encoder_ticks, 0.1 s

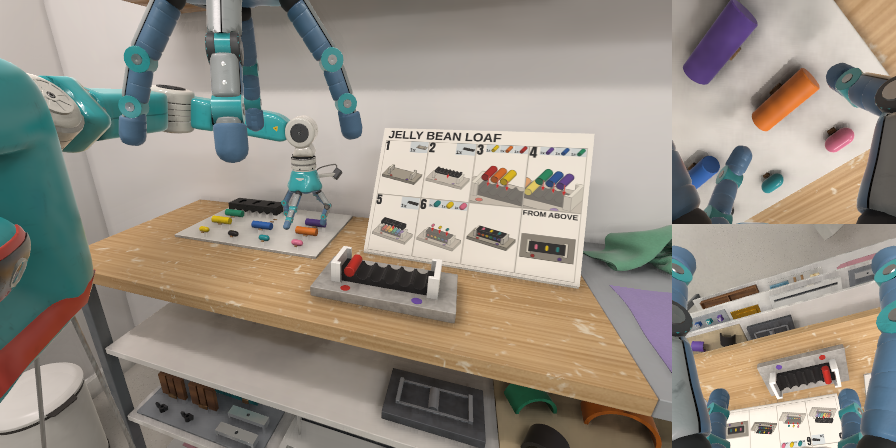R joints 108 29 -58 92 111 -106 2, 354 -3 327, 0 0 -100, 0 100 0, 126, tips 0 -73 123, 72 0 123, 0 72 123, -72 0 123. L joints 39 87 -46 90 -89 79 -16, 419 546 51, 0 0 -100, 88 -47 0, 73, tips 0 43 123, 103 0 101, 0 -43 123, -104 0 100. Torso joints 455. Base. Camera 381 -248 348, 13 92 -37, 99 -14 -1
3282,2375,1389,3094,3313,842,2071,126,0,-73,123,72,0,123,0,72,123,-72,0,123,2495,3036,1520,3071,1033,2952,1869,73,0,43,123,103,0,101,0,-43,123,-104,0,100,455,0,0,2048

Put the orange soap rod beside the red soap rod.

3282,2375,1390,3094,3313,842,2071,126,0,-73,123,72,0,123,0,72,123,-72,0,123,2487,3030,1516,3072,1027,2941,1872,73,0,44,123,104,0,101,0,-43,123,-106,0,98,455,0,0,2048
